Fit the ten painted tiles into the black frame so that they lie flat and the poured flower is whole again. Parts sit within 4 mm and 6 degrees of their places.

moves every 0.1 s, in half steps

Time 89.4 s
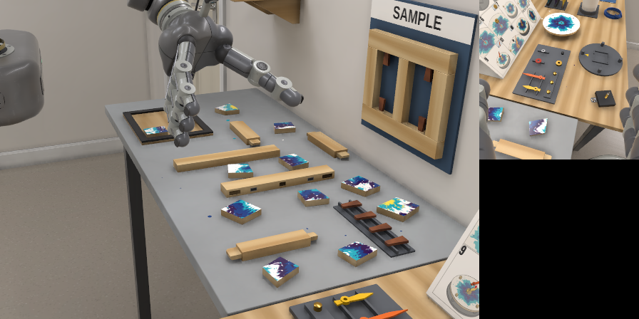C523 R501563443550550429418501443152t500408676i530590678m500590678r470590678e449436464

hold
B500500502
B500500508
B500500517
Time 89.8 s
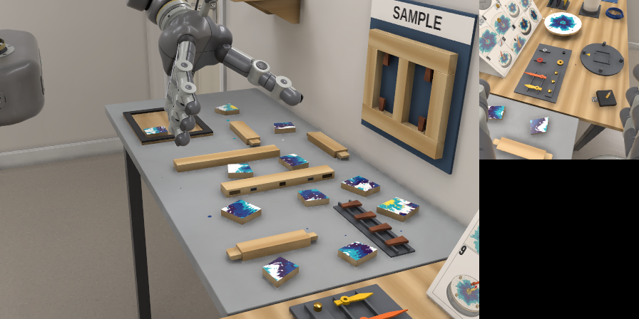C523 R501563444551550430419501442152t500408676i530590678m500590678r470590678e449436464

B500500526
R499500502 B500500534
B500500541
B500500548
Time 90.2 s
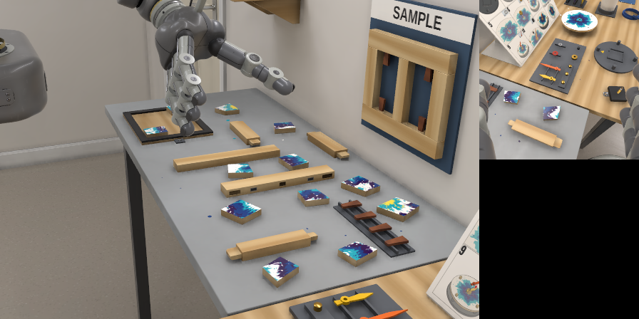C523 R501563455558550435425501434152t500408676i530590678m500590678r470590678e447436470

B500500554
B500500560
R499500502 B500500565
B500500570
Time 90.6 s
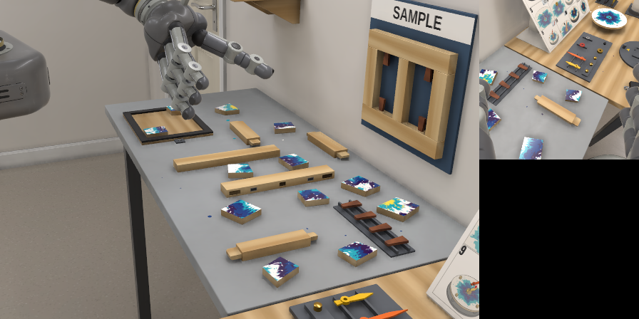C523 R497563476568550447438500421152t500408676i530590678m500590678r470590678e441436480

B500500574
B500500577
B500500579
B500500580
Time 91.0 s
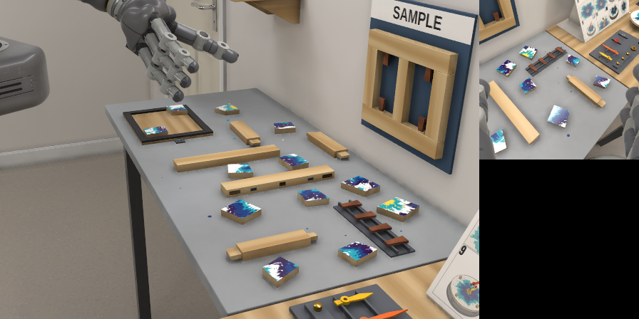C523 R485563503580550467461500408152t500408676i530590678m500590678r470590678e431436492

B500500580
B500500579
B500500578
B500500576
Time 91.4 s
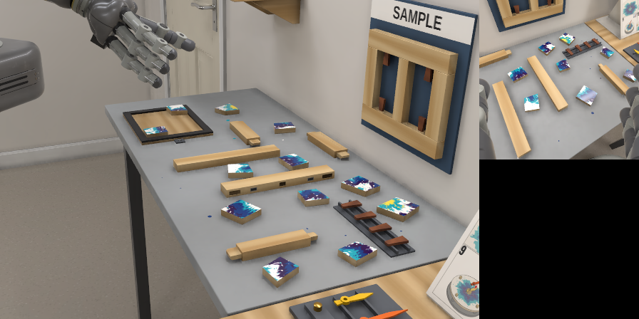C523 R467563525586550487485500401152t500408676i530590678m500590678r470590678e418436501

B500500573
B500500568
B500500564
B500500559
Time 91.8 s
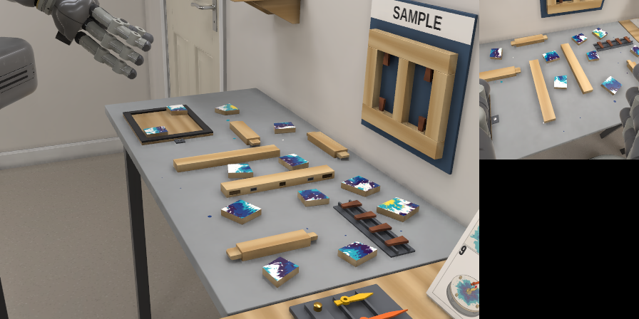C523 R451563538587550503504500400152t500408676i530590678m500590678r470590678e406436506

B500500553
B500500545
B500500538
R503500499 B500500531
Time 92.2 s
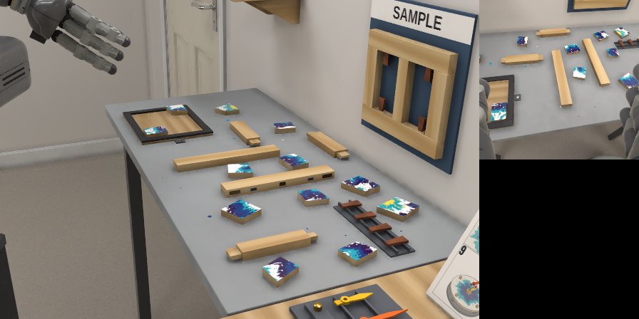C523 R437563546585550516518500402152t500408676i530590678m500590678r470590678e397436508

B500500523
B500500515
R502500501
B503500495
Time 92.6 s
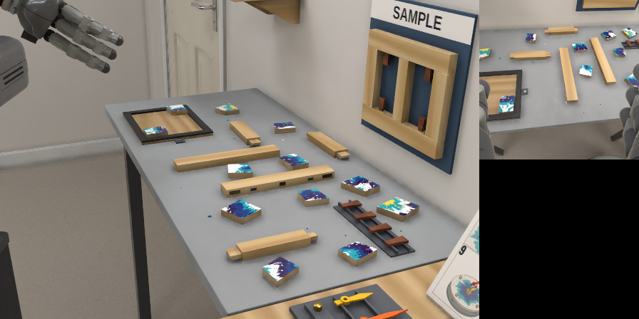C523 R432563548584550520523500403152t500408676i530590678m500590678r470590678e393436508

B509500481
B516500465
R503502503 B522499451
B527499441
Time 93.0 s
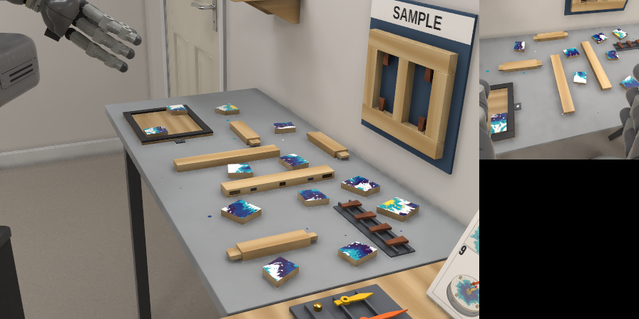C523 R445563550586549510511501401152t500408676i530590678m500590678r470590678e400436514

R503500499 B530498436
B532498431
B531498433
B529498438
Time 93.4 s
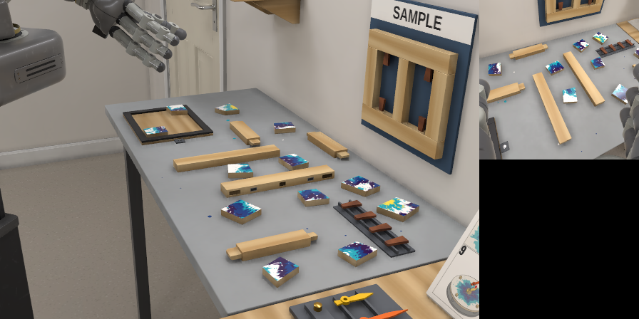C523 R465563550587550494493500400152t500408676i530590678m500590678r470590678e416436523

B526499446
B521499457
B514499470
B507500485
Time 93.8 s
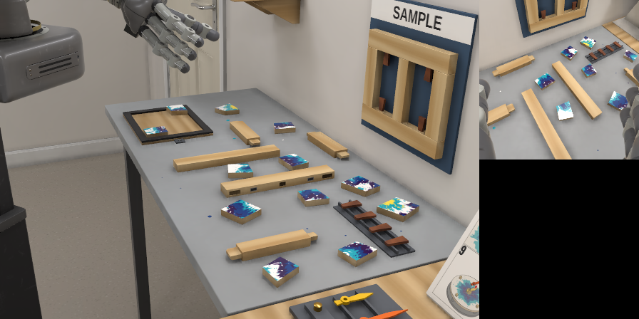C523 R481563548585550482479500402152t500408676i530590678m500590678r470590678e428436528

R496498499
hold
hold
hold
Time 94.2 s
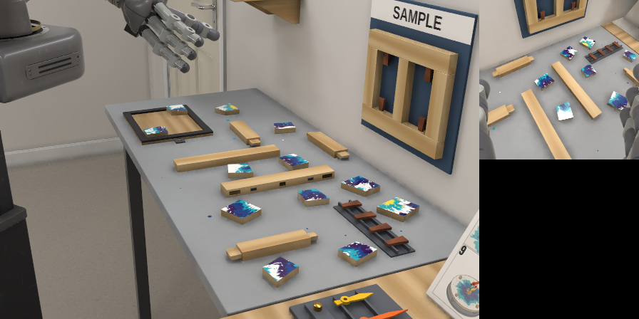C523 R481563548585550482479500402152t500408676i530590678m500590678r470590678e429436528

hold
hold
Ri500501500r500501500
Ri500508497r500508497
Ri500517491r500517491
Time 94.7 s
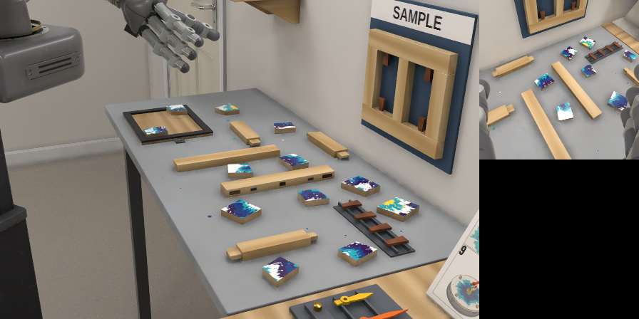C523 R481563548585550482479500402152t500408676i530592678m500590678r470592678e429436528

Ri500528483r500528483
Ri500524485r500524485
Ri500518487r500518487
Ri500509493r500509493
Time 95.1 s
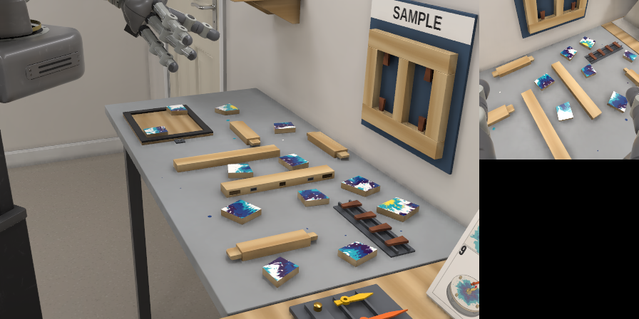C523 R481563548585550482479500402152t500407676i530620661m500590678r470620661e429436528

hold
hold
hold
R501502503502500501500
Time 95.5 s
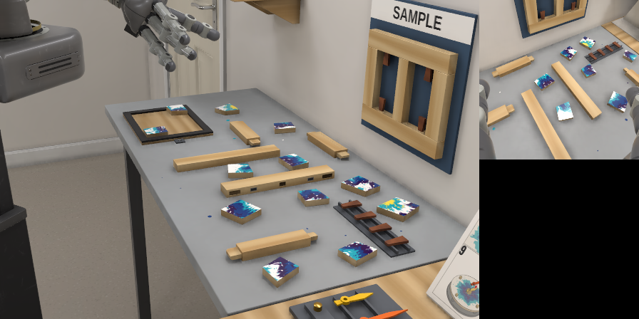C523 R481563548585550482479501402152t500407676i530623658m500590678r470623658e429436528

R501504509504498501500
R503506516506498502500
R507510523509498503500
R508514532514496502500
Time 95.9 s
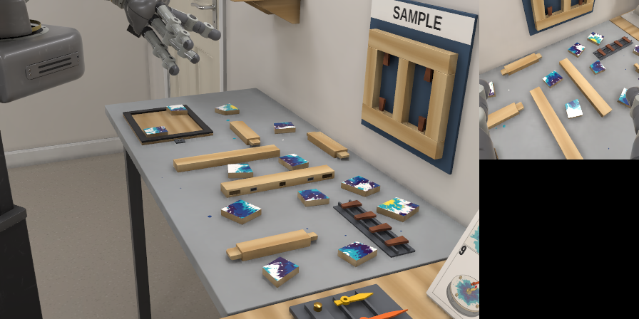C523 R482565553584552486480506402152t500407676i530623658m500590678r470623658e429436529

R508516539517494506500e501502504
R510516546519494506500e499502502
R510518552521492507500e505504504
R510520558520492509500e507504504
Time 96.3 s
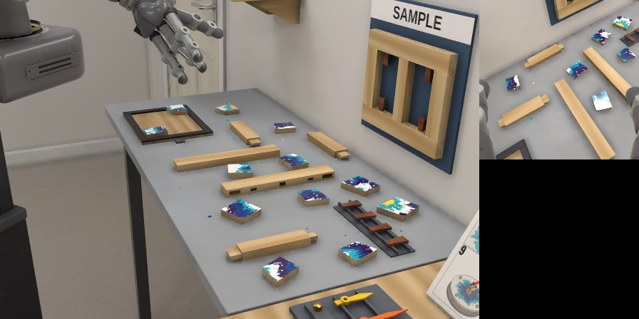C523 R484569562583556497484518403152t500407676i530623658m500590678r470623658e430437530

R509522562522490511500e507504504
R508524566525488513500e507504504
R507522568525488514500e507506504
R504522571524488516500e509506503
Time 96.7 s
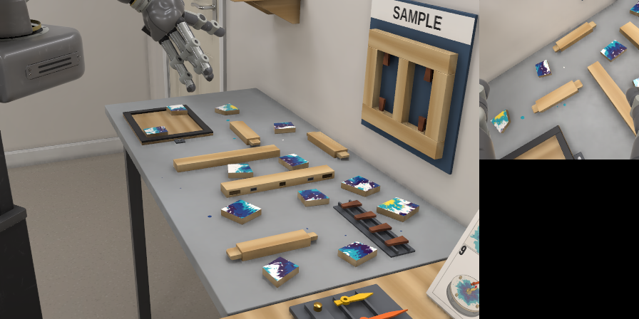C523 R486574577577563513488534407152t500407676i530623658m500590678r470623658e432439532

R502524570522486518500e511506504
R501524568521486520500e511506506
R497522566519486519500e509506505
R494522561517484520500e511508506
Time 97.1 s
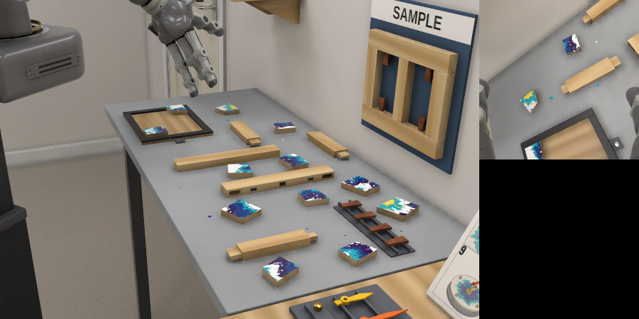C523 R485581595564570532492547412152t500407676i530623658m500590678r470623658e434441534

R493524554514484521500e511508504
R491524546510484522500e513508504
R491522539506486521500e513508504
R492524531503486522500e513508504
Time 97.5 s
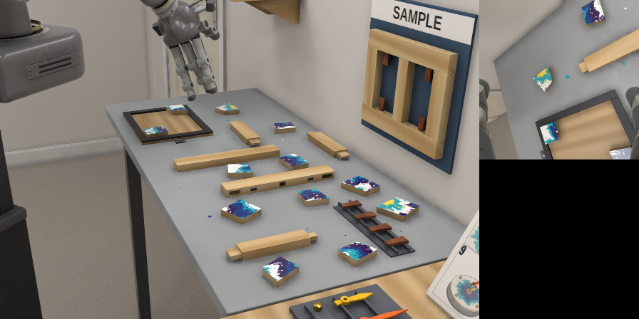C523 R483585604551576541493551415152t500407676i530623658m500590678r470623658e436443536

R492524523499486521500e513508504
R496524513498488518500e513508504
R496524505494490517500e513510504
R496524499492490516500e511510504
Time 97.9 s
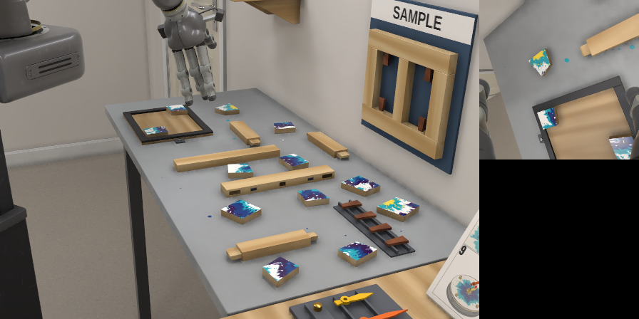C523 R481591608535583543493549413152t500407676i530623658m500590678r470623658e439446538

R503522492491492516500e511508506
R504520489489494513500
R505518485488496511500
R506516483489496509500
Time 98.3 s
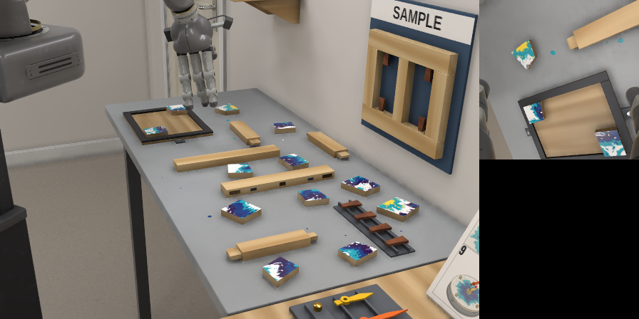C523 R482596606525589538493541409152t500407676i530623658m500590678r470623658e441447539

R506514481487496506500
R508512482488498504500
R508510482490498505500
R508508484492498504500e509504499
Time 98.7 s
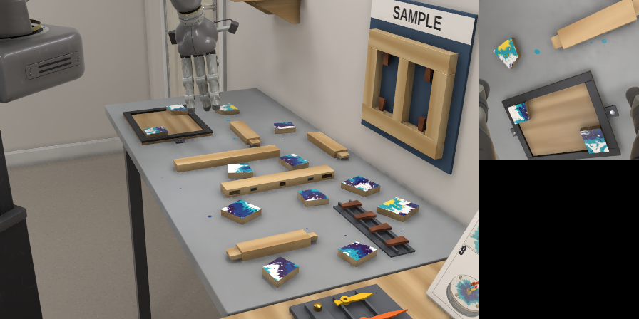C523 R484599601520593530493531405152t500407676i530623658m500590678r470623658e441449541

R509506486493500502500e506504500
R505504491
R502502494497500501500
R501502496
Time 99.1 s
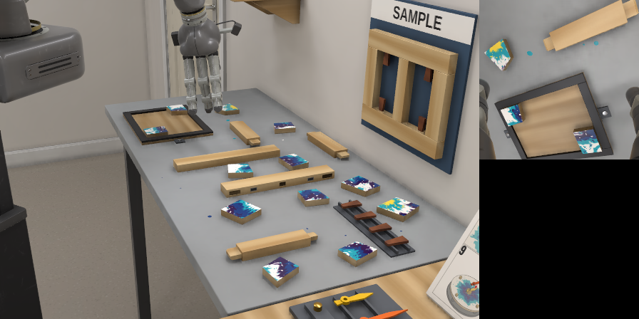C523 R484600599519594527493529404152t500407676i530623658m500590678r470623658e443449540

hold
hold
hold
R515490486498498499500
R532480466
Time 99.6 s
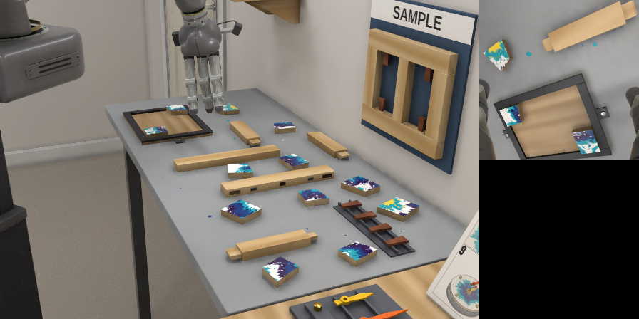C523 R486600598519595526494528404152t500407676i530623658m500590678r470623658e443449540

R548472451497494497500
R557468441496490494500
R566462433492484491500
R573456425489480490500
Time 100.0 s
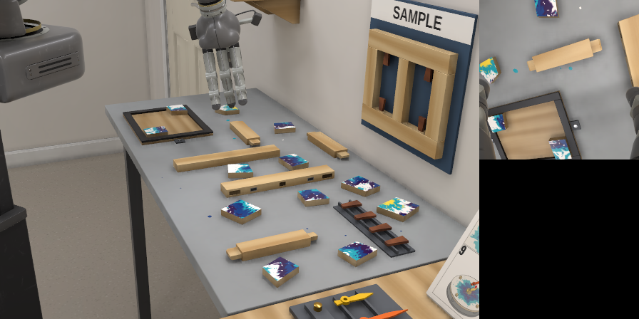C523 R499592585521595524503524403152t500407676i530623658m500590678r470623658e448444528

R576456424487476489500
R576456424485474487500
R578456425484474486500
R576456424483474488500e509488453
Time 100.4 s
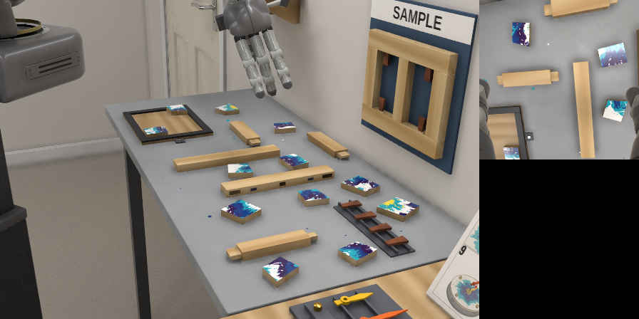C523 R514584570526595520521514403152t500407676i530623658m500590678r470623658e449440517

R576458424484478491500e511490449
R573460425488482492500e511492453
R563464437492488493500e509494459
R550470449495492496500
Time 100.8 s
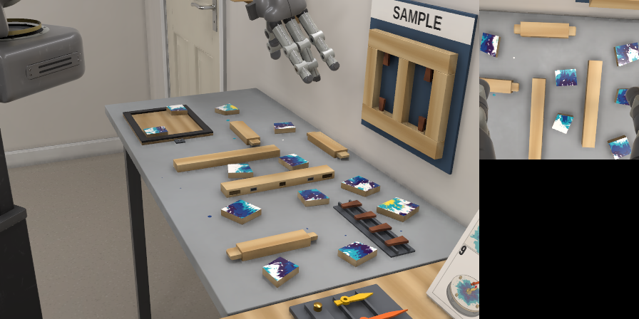C523 R532573552530594514539501408152t500407676i530623658m500590678r470623658e452438506

R538478462496496499500
R528486473
R513494487
hold
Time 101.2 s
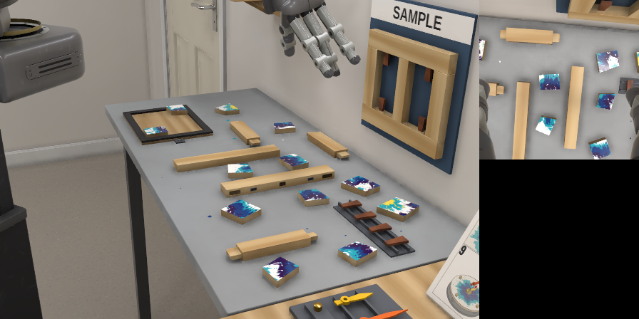C523 R538570545530594513540500409152t500407676i530623658m500590678r470623658e453438502

hold
R499504479
R499508451498500499500
R500512429498502499500
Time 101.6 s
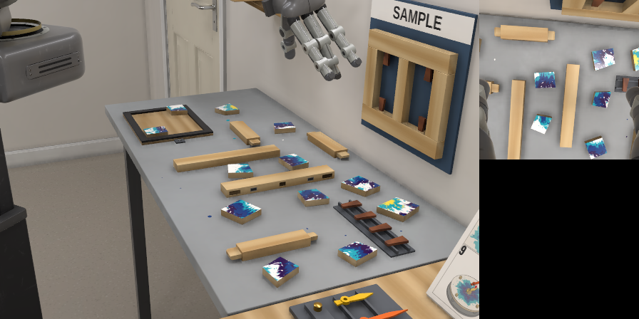C523 R538571540531594512540499408152t500407676i530623658m500590678r470623658e453437500

R499516413496502499500
R499518401492502499500
R498520390490504499500
R499522388490504499500
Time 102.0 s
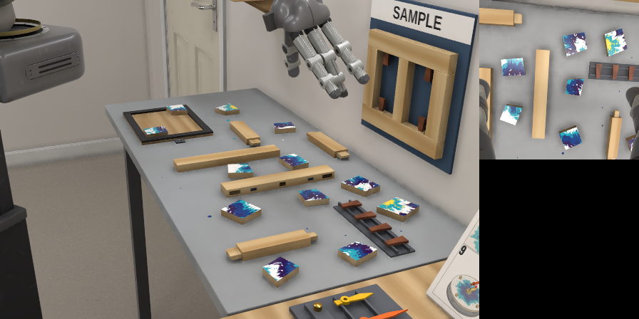C523 R538575518532595507538494408152t500407676i530623658m500590678r470623658e453436493

R498520390492504499500
R500518405494504500500
R498514423494502498500
R499510445496502499500e504502474
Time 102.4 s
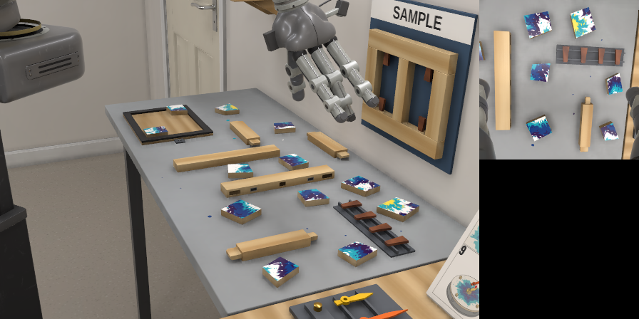C523 R538579497533594502536489407152t500407676i530623658m500590678r470623658e454437487

R500506462
R501504479
hold
hold
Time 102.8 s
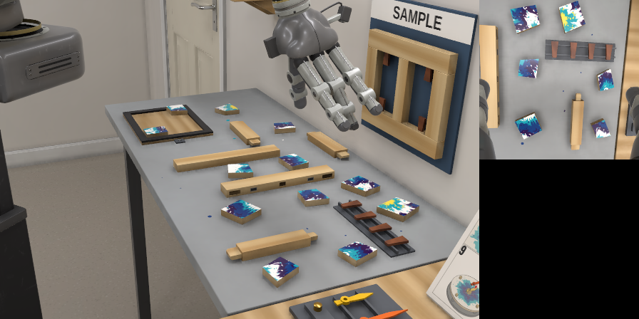C523 R538580492533594501536489407152t500407676i530623658m500590678r470623658e455437483

hold
R498522506t500504500m500496500
R496546513501502503500t500512500m500488500
R496568524503504503500
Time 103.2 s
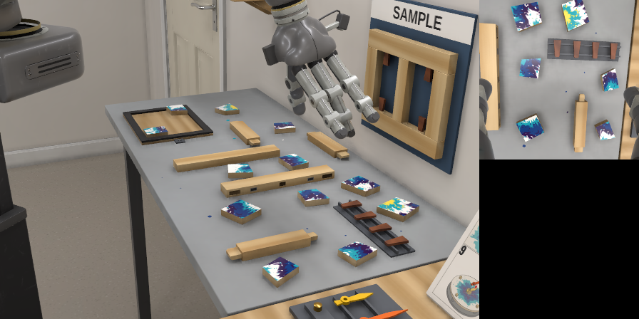C523 R538583493532595501536489407152t500410676i530623658m500588678r470623658e459439485

R495582528504508506500t500510499m500489499
R494594532506512508500t500508499m500489499
R493600534508512509500t500507500m500489500
R494590532506510506500t500507500m500488500
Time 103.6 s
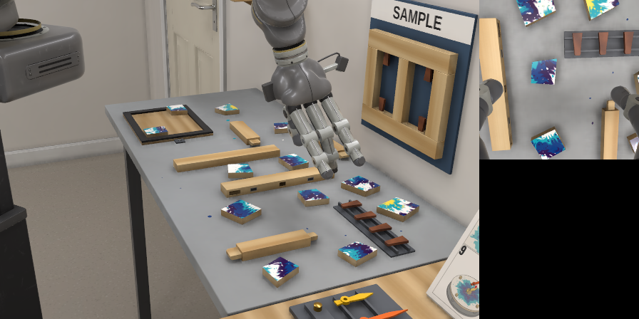C523 R536606500526596503528496404123t500424676i530623658m500570678r470623658e473452490

R494572523505508504500t500507500m500487500
R494552519t500507500m500488500
R496536513t500508500m500488500
R500518506t500508500m500488500
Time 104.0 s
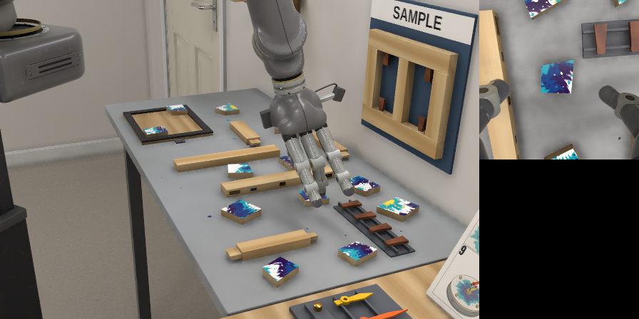C523 R535618504524597505525498403104t500430676i530623658m500557678r470623658e481461494

Rt500509500m500488496
Rt500509499m500488490
Rt500510500m500487484
Rt500510500m500494492
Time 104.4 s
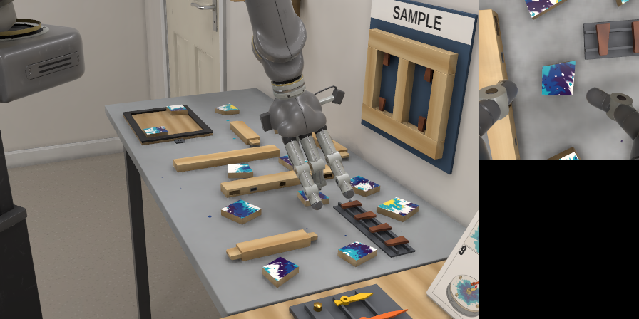C523 R535619505525597505525498403075t500441676i530623658m500539669r470623658e481461495

Rt500510500m500496493
Rt500511495m500498496
Rt500512490
Rt500512486
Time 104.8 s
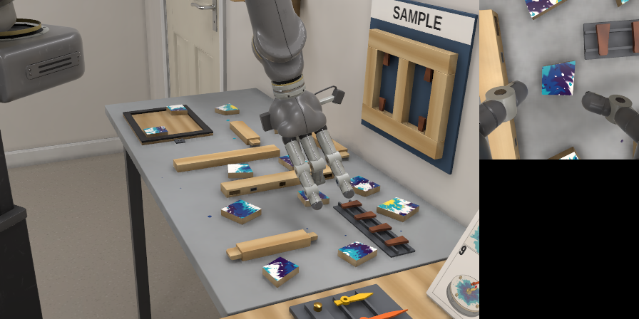C523 R536619505525597505525498403057t500454672i530623658m500534661r470623658e481461495

Rt500510489m500499499
Rt500508499i500499500m500491497r500499500
Rt500495505i500501499m500501500r500501499
R500504500t500497501i500502498m500502500r500502498
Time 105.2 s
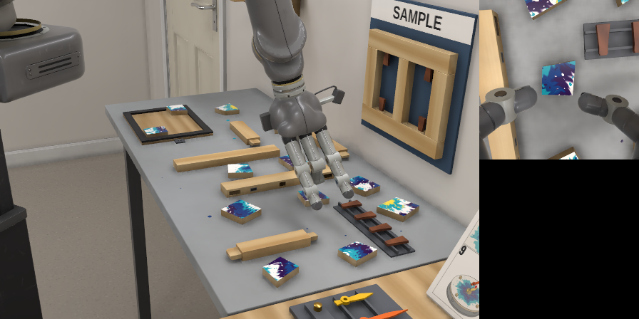C523 R536619505525597505525498403043t500464665i530620661m500529659r470620661e481461495

R502518501t500500493
R504530501i500505496r500505496
R506536500
R506534500i500503497r500503497
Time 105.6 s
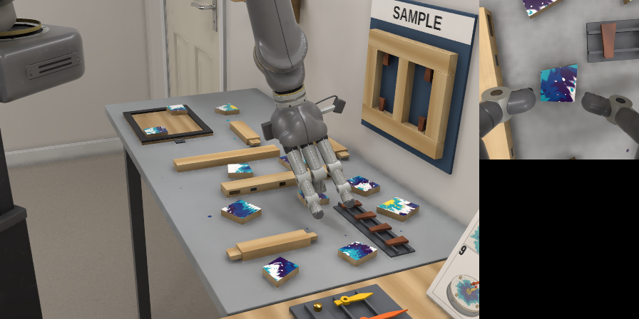C523 R537625505524597505525498403047t500464659i530624658m500534660r470624658e485466495

R504530501
R502524501
R502512501
hold
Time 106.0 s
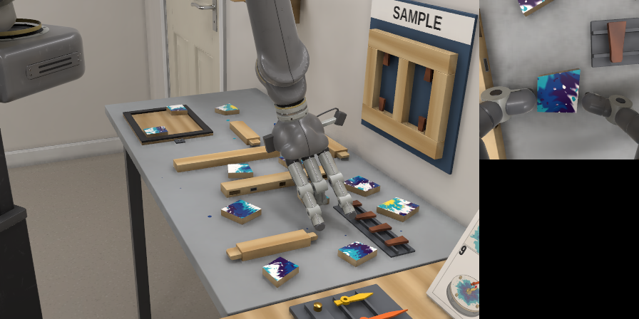C523 R537630505524597505525498403047t500463658i530625657m500534660r470625657e487470496

hold
hold
Rt500504500m500495500
hold
hold
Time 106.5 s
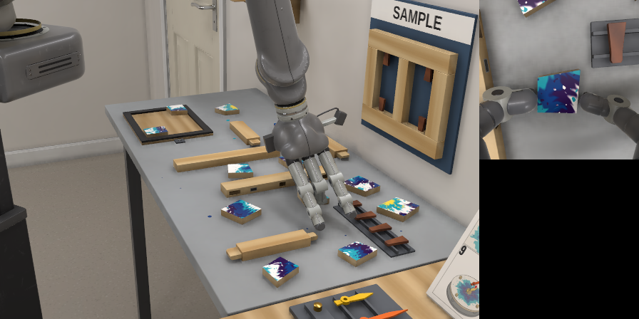C523 R537630505525597505525498403042t500466658i530625657m500531660r470625657e487470496

Rt500506500m500495500
Rt500506500m500495500
hold
Rt500501499i500499501m500496498r500499501
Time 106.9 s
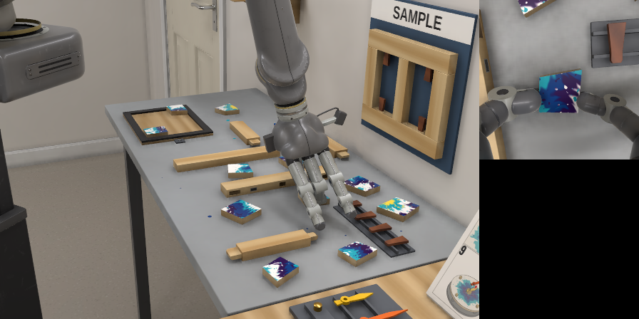C523 R537630505525597505525498403036t500469658i530625657m500529661r470625657e487470496

Rt500505497i500493506m500489495r500493506
Rt500509495m500482491
Rt500510495i500493506r500493506
Rt500511495i500492506m500481492r500492506
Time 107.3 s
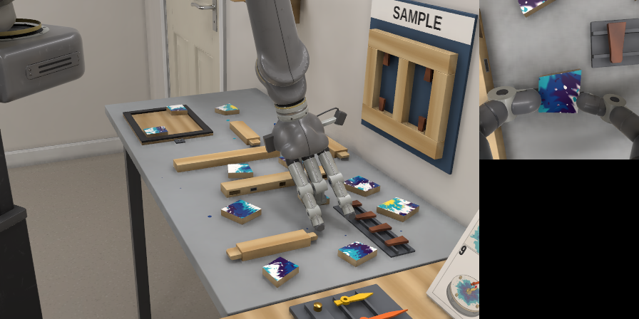C523 R537630505525597505525498403036t500469658i530619662m500528660r470619662e487470496

Ri500492506r500492506
Ri500492506r500492506
Ri500492505r500492505
Ri500497502m500481491r500499501
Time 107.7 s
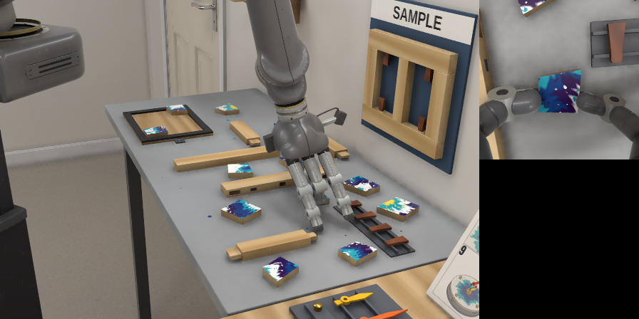C523 R537630505525597505525498403036t500469658i530609669m500528660r470611668e487470496

Ri500509493r500510493
Ri500510493r500510493
Ri500510493r500509493
Ri500509492r500508493
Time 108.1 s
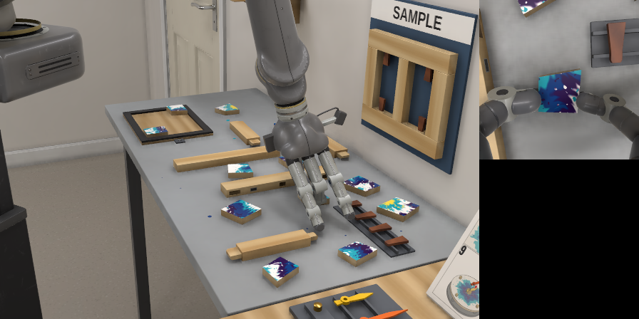C523 R537630505525597505525498403036t500469658i530617663m500528660r470620662e487470496

Ri500508493r500505496
hold
Ri500504496r500503497
hold
